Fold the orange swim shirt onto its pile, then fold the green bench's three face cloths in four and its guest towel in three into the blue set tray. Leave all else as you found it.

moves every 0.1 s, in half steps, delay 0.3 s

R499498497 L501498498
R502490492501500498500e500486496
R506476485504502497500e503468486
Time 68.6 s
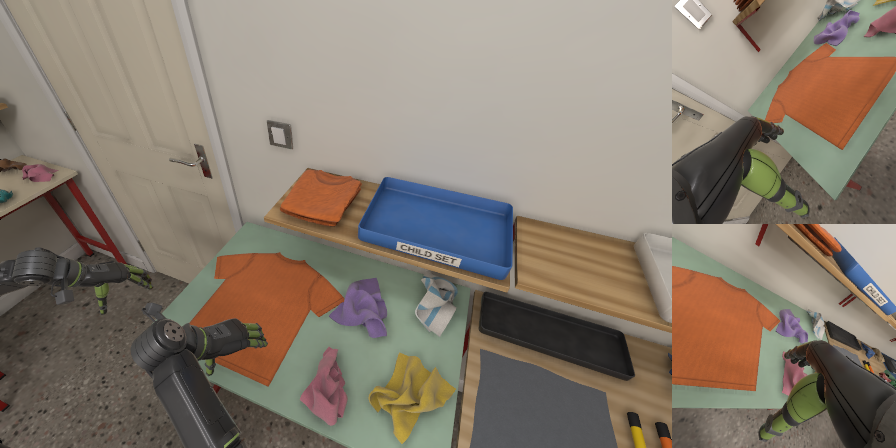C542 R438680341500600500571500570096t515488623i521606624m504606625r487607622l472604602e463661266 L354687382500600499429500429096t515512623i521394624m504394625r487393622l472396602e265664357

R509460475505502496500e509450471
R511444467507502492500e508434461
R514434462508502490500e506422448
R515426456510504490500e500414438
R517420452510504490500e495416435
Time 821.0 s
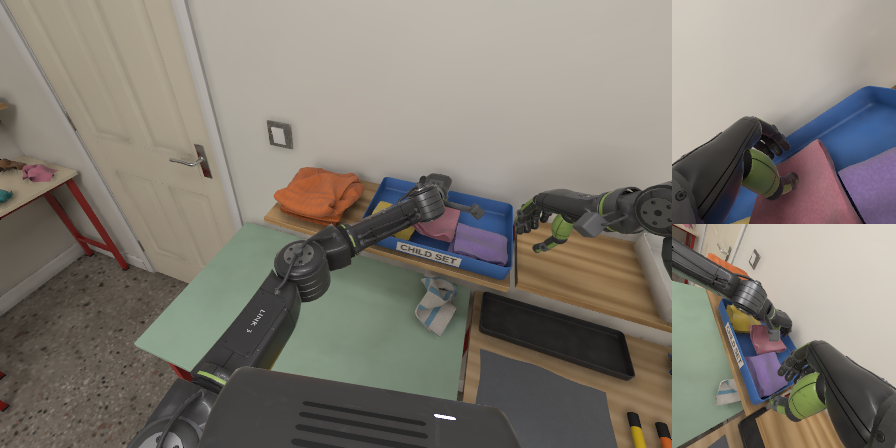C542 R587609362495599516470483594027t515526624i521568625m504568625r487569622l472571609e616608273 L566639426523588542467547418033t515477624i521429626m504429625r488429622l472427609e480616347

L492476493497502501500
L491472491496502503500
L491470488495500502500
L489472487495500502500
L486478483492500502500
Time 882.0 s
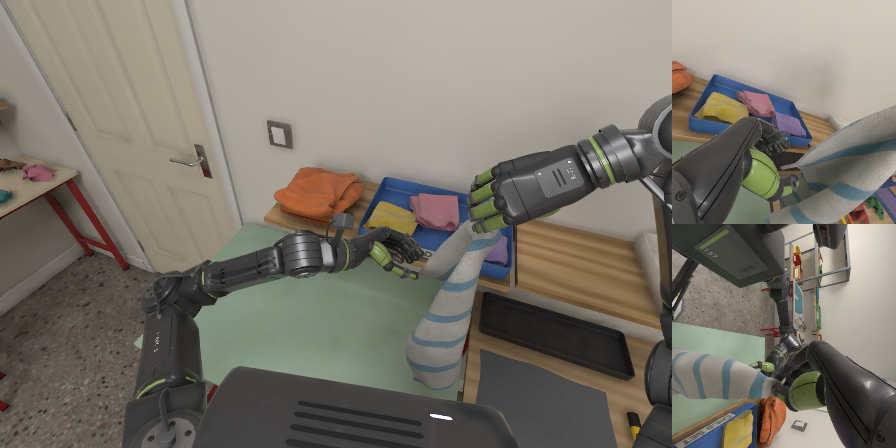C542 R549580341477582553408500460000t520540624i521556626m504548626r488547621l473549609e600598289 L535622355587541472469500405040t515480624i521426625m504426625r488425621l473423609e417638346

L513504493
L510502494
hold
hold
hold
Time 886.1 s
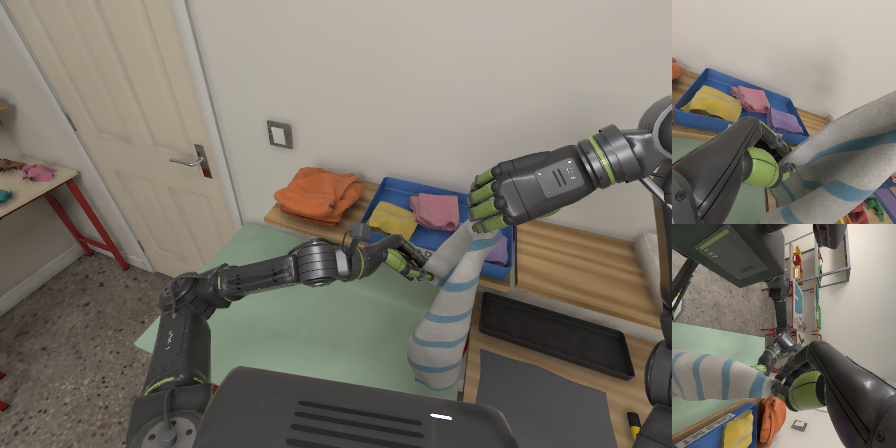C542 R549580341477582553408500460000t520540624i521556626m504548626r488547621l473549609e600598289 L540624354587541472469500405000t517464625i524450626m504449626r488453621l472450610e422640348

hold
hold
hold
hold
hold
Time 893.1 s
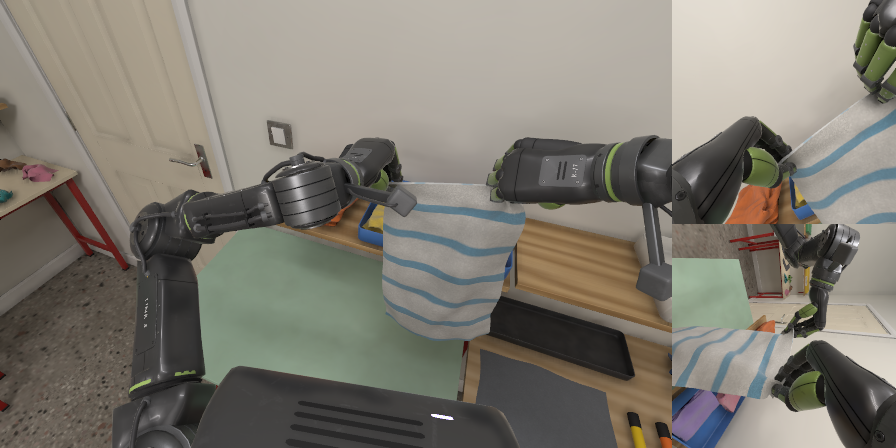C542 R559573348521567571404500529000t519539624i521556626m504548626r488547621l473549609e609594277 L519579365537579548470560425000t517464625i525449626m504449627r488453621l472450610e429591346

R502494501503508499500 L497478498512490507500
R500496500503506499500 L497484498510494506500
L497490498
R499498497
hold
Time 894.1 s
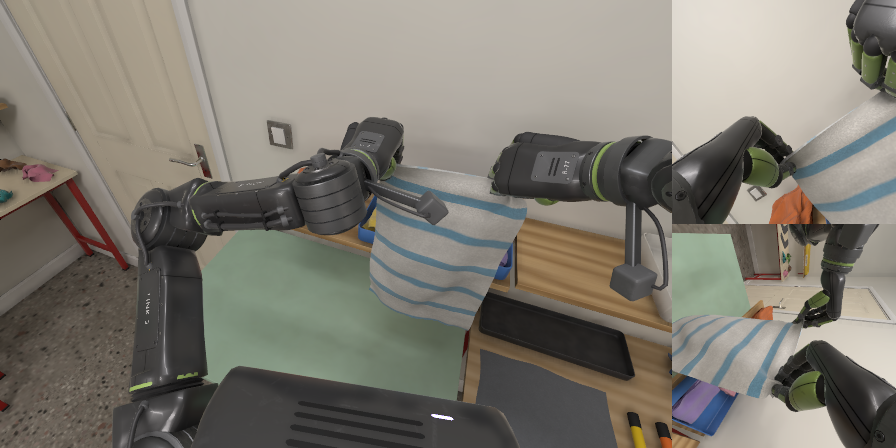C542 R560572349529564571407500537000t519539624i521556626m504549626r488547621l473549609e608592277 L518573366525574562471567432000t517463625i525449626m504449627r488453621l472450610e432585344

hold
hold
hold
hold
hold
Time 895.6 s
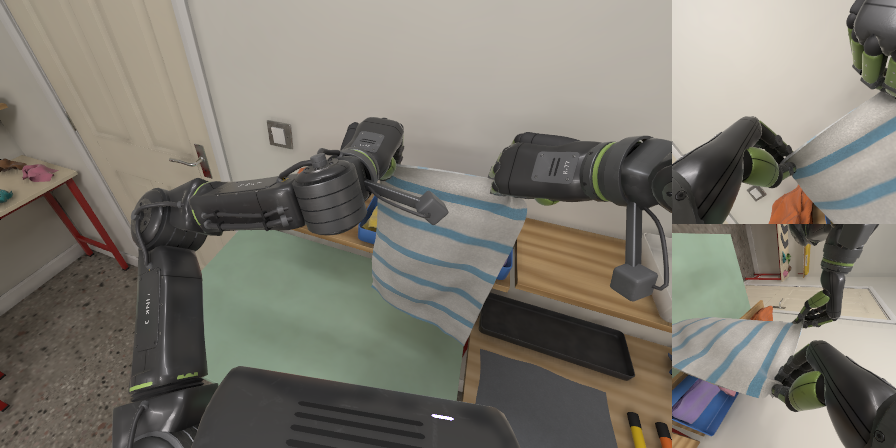C542 R560572349529564571407500537000t519539624i521556626m504549626r488547621l473549609e608592277 L518573366525574562471567431000t517463625i525449626m504449627r488453621l472450610e432585344

hold
hold
hold
hold
hold
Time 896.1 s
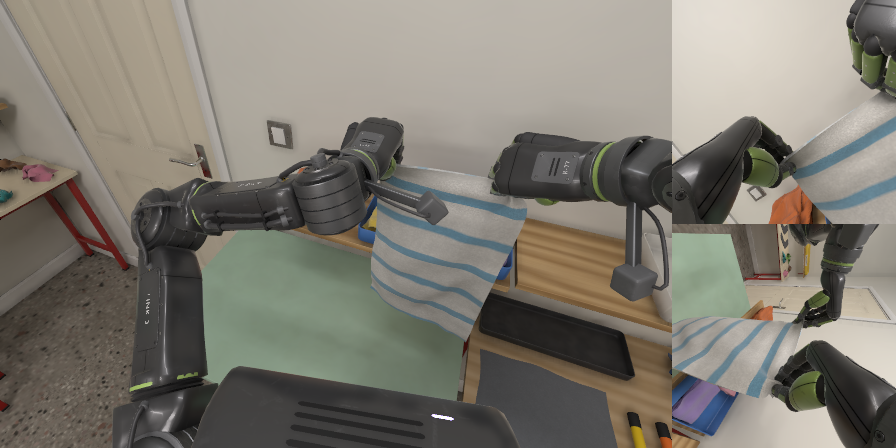C542 R560572349529564571407500537000t519539624i521556626m504549626r488547621l473549609e608592277 L518573366525574562471567431000t517463625i525449626m504449627r488453621l472450610e432585344

hold
hold
hold
hold
hold
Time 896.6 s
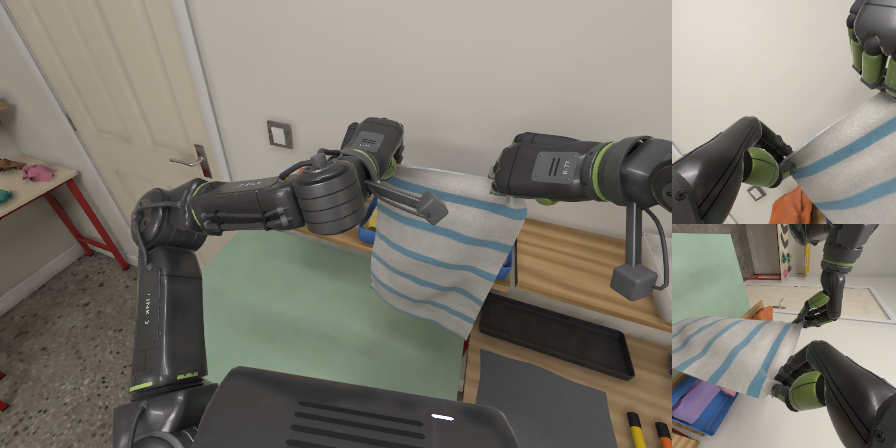C542 R560572349529564571407500537000t519539624i521556626m504549626r488547621l473549609e608592277 L518573366525574562471567431000t517463625i525449626m504449627r488453621l472450610e432585344

hold
hold
hold
R500494500 L500494500497498501500
R501490503 L501490503
R503486504 L502484505495500502500
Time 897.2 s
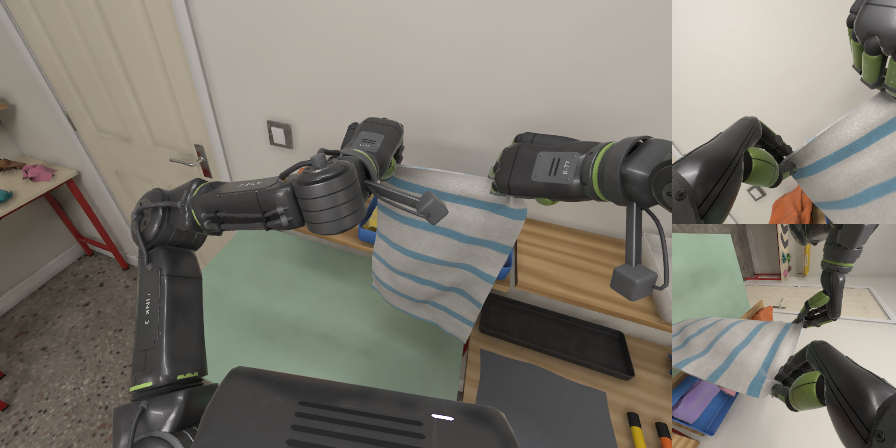C542 R560572349529564571407500537000t519539624i521556626m504549626r488547621l473549609e608592277 L518573366525574562471567431000t517463625i525449626m504449627r488453621l472450610e432585344

R502482505 L501480507494502503500
R502478508 L502476508491500504500
R504476509 L503476511491500504500
R504476509 L505476512491500504500
R504476509 L503476511491500504500
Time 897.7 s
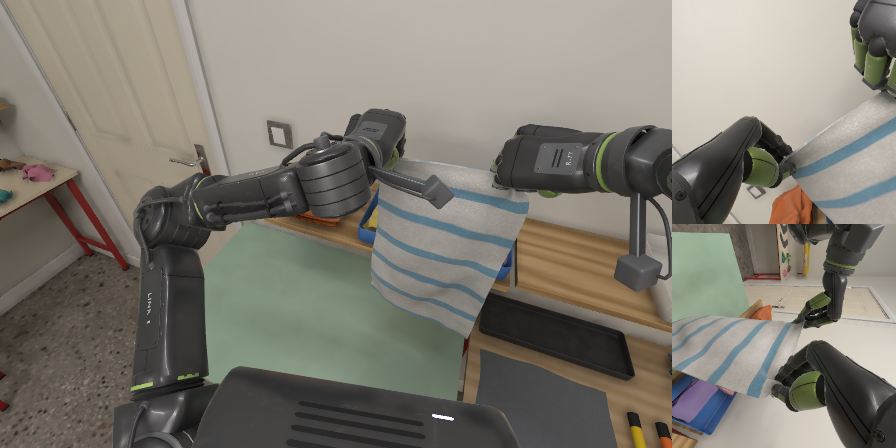C542 R560569350529564571407500537000t519539624i521556626m504549626r488547621l473549609e606590278 L518570368524578558470563428000t517463625i525449626m504449627r488453621l472450610e435583343

R504476509 L503474511491500504500
R504476509 L503474511489500503500e515482490
R504476509 L503474511490500501500
R504476509 L504474509492500502500
R504476509 L503476511491500504500
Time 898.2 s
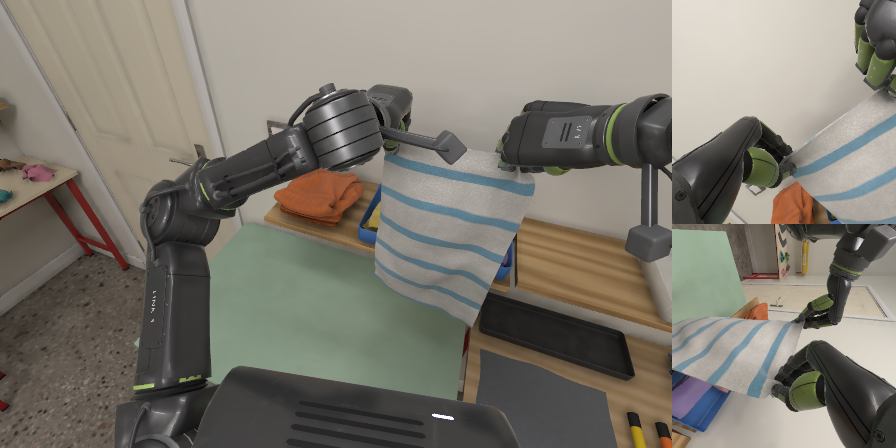C542 R562563354529564571407500537000t519539624i521556626m504549626r488547621l473549609e603586280 L520564371520584551468554422000t517463625i525449626m504449627r488453621l472450610e440578341

R503476511 L503476511491500504500
R503476511 L503474511491500504500
R504476509 L503474511491500504500
R504476509 L503474511491500504500
R504476509 L503476511491500504500
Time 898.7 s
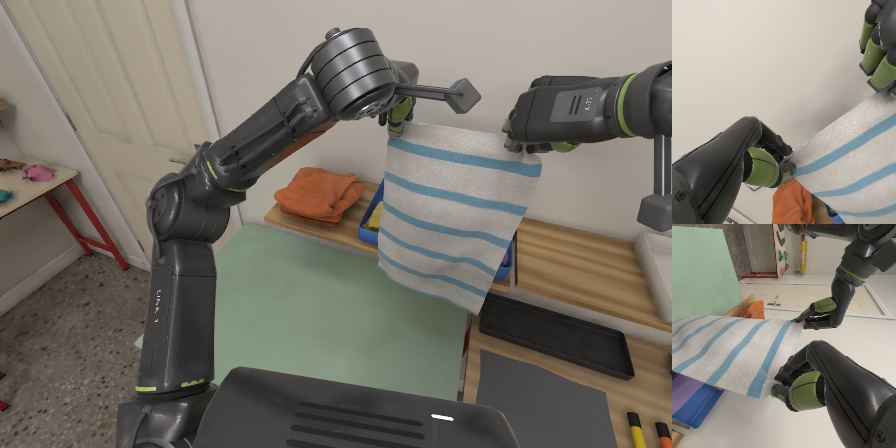C542 R563556358529565571407500537000t519539624i521556626m504549626r488547621l473549609e598582282 L521557375517589541466545417000t517463625i525449626m504449627r488453621l472450610e446574338

R502476508 L504478509492500502500
R503480506 L502480508492500502500
R503484504 L502484505495500502500
R501488503 L501490503497500501500
hold
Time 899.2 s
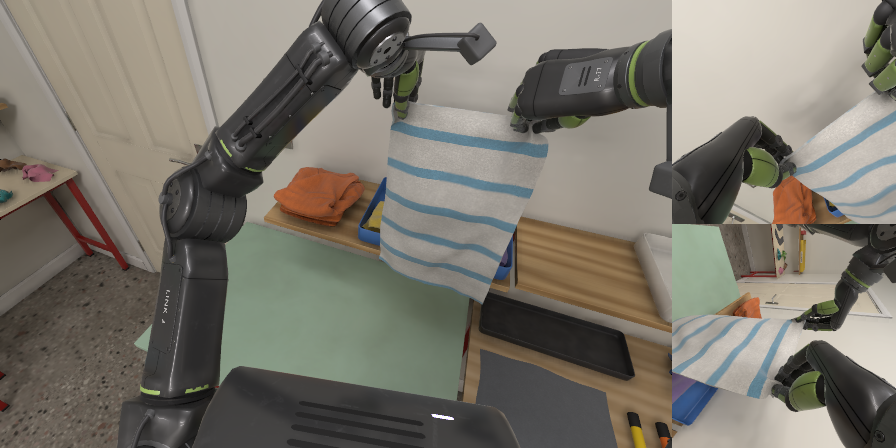C542 R565550361529565571407500537000t519539624i521556626m504549626r488547621l473549609e593578283 L523551378514593533465536414000t517463625i525449626m504449627r488453621l472450610e453569334

R498496499500502500500 L497496498
L497496498
hold
hold
hold
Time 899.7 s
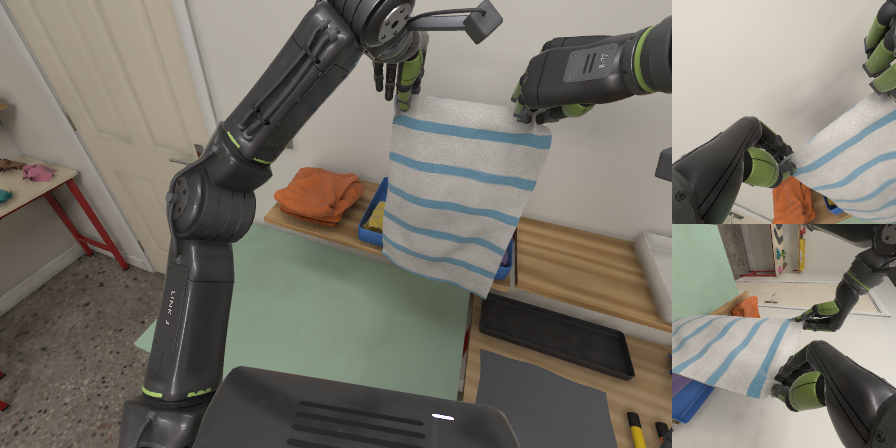C542 R565549362529565571407500538000t519539624i521556626m504549626r488547621l473549609e592576283 L523550379513594532464535413000t517463625i525449626m504449627r488453621l472450610e455568333

hold
R497498496
hold
hold
hold
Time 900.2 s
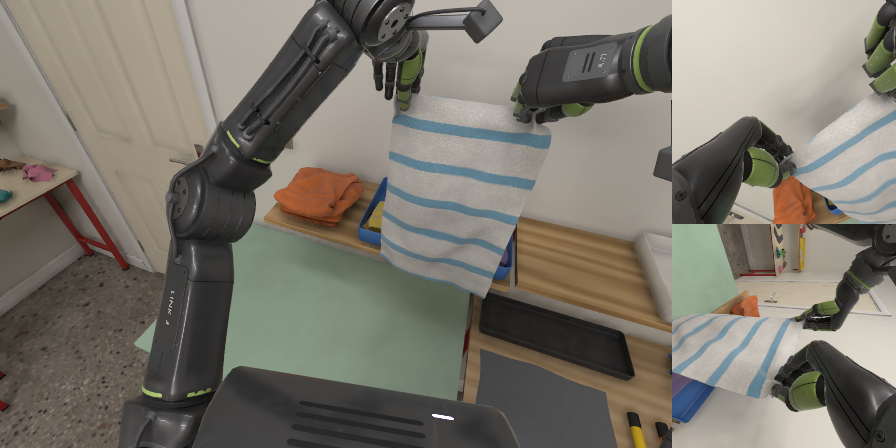C542 R565549362529564571407500538000t519539624i521556626m504549626r488547621l473549609e592576283 L523550379513594532464535413000t517463625i525449626m504449627r488453621l472450610e455568333

hold
hold
hold
hold
hold
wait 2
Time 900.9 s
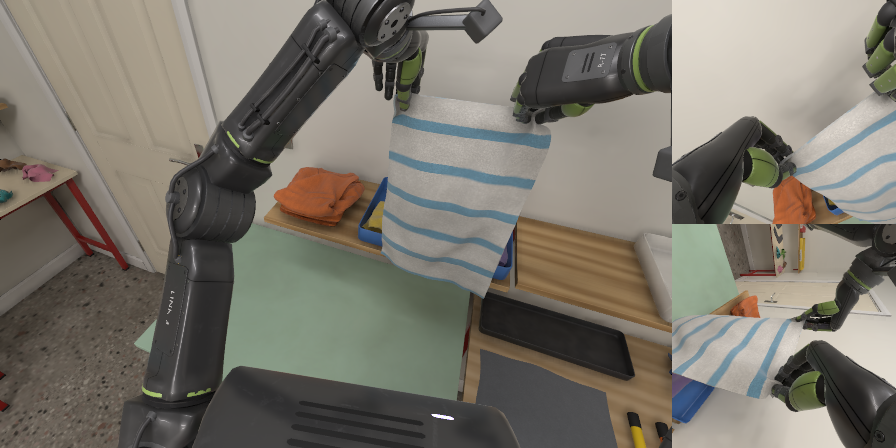C542 R565549362529565571408500538000t519539624i521556626m504549626r488547621l473549609e592576283 L523550379513594532464535413000t517463625i525449626m504449627r488453621l472450610e455568333

hold
hold
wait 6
R499498502503500499500 L500498500
R502498505 L500498504
R504498509504500497500 L502498508
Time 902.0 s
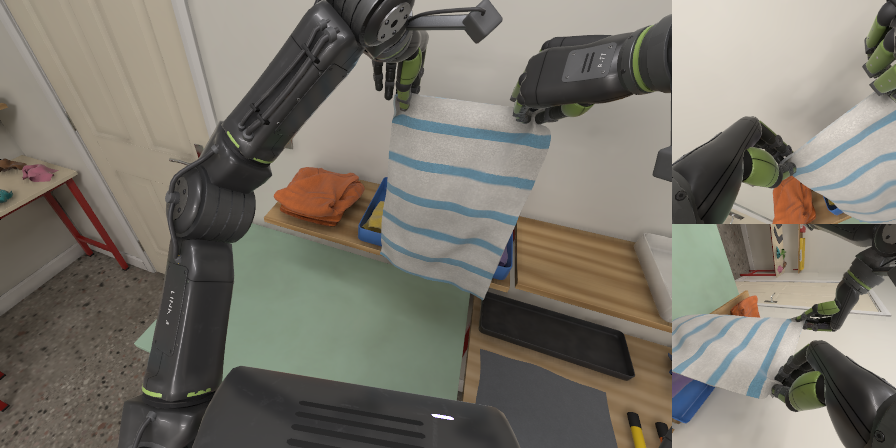C542 R565549362529564571407500538000t519539624i521556626m504549626r488547621l473549609e592576283 L523550379513594532465535413000t517463625i525449626m504449627r488453621l472450610e455568333

R503500511505500498500 L505498512503500499500
R504500514505500498500 L506500515
R507500516506500497500 L505500516504500497500
R507500516506500497500 L505498516505500498500
R506500515506500497500e502502501 L505498516
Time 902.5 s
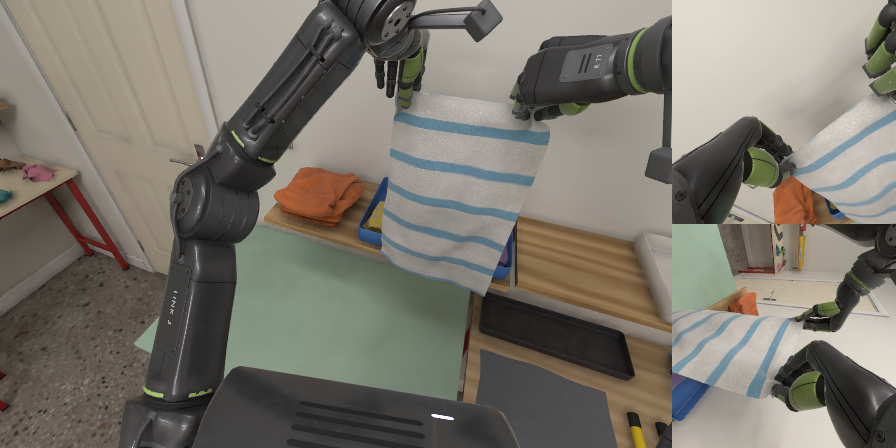C542 R566549365530561573407500538000t519539624i521556626m504549626r488547621l473549609e592577284 L524550383514593533465536414000t517463625i525449626m504449627r488453621l472450610e457568333

R505498516505500498500 L506500515503500499500
R507498516508500498500 L506498517504500497500
R507498516508500498500 L506498517504498497500
R507498516506500497500 L505498516505498498500
R505500516505500498500 L505498516
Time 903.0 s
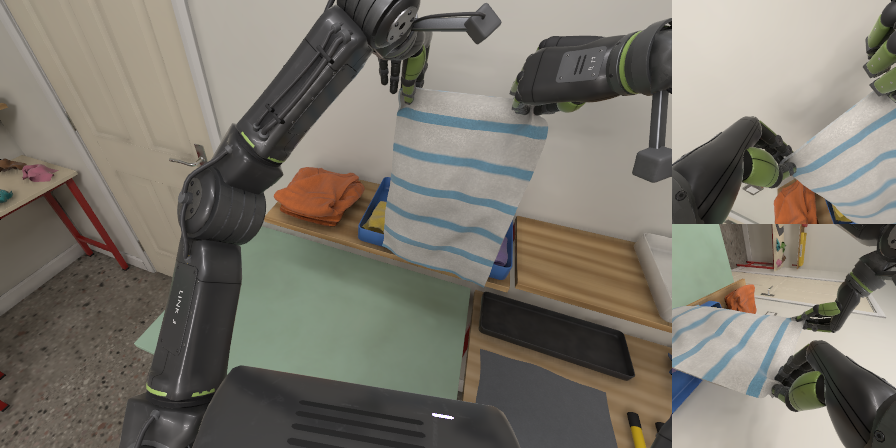C542 R568549371531555577407500538000t519539624i521556626m504549626r488547621l473549609e592578284 L527550388515592536465539415000t517463625i525449626m504449627r488453621l472450610e458569334

R505500516505500498500 L505500516503500499500
R505500516506500497500 L505500516504500497500
R505500516506500497500 L505498516504500497500
R506498517506500497500 L505498516504500497500
R507498516508500498500 L505500516504500500500
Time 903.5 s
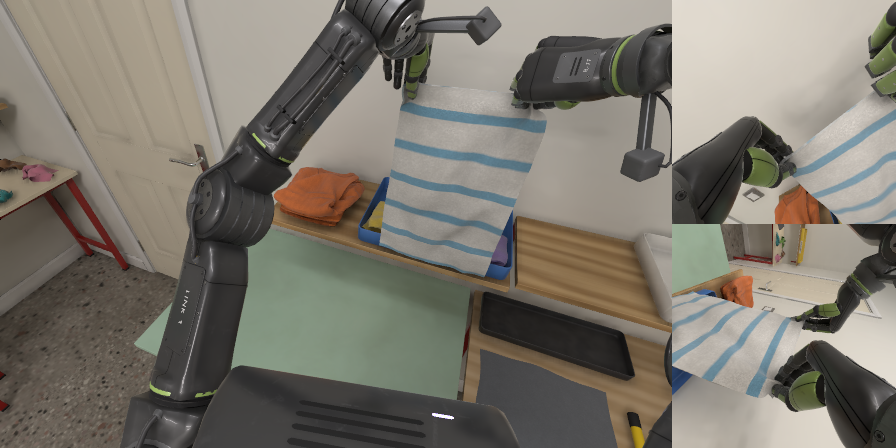C542 R571550376533551580407500538000t519539624i521556626m504549626r488547621l473549609e592580286 L529551393516591539466542416000t517463625i525449626m504449627r488453621l472450610e461570334

R506498515508500498500 L505500516504500500500
R507500516506502497500 L506498515504500497500
R507500516505500498500 L506498515504500497500
R505500516505500498500 L505498516
R504498514506500497500 L505498516503500499500
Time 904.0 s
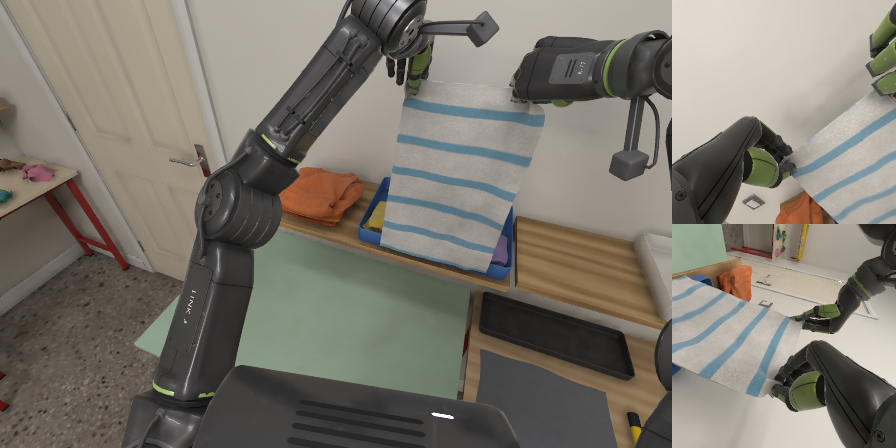C542 R573550381534545582408500538000t519539624i521556626m504549626r488547621l473549609e591581287 L531551398517589542467545417000t517463625i525449626m504449627r488453621l472450610e463571334

R505498512506500497500 L505498512505500498500
R502498508 L502498508
R502498505503500499500 L499498506
R499498502
hold
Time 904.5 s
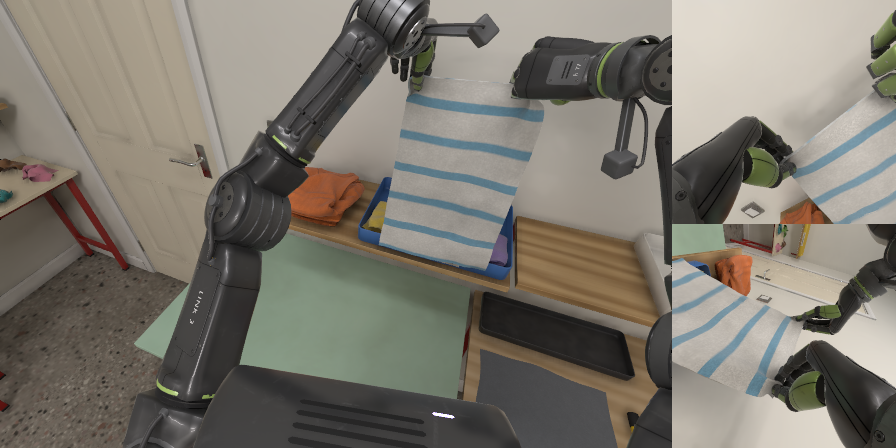C542 R575550386534541584407500538000t519539624i521556626m504549626r488547621l473549609e590582289 L533551403517588544467548419000t517463625i525449626m504449627r488453621l472450610e466572334

hold
hold
hold
hold
hold
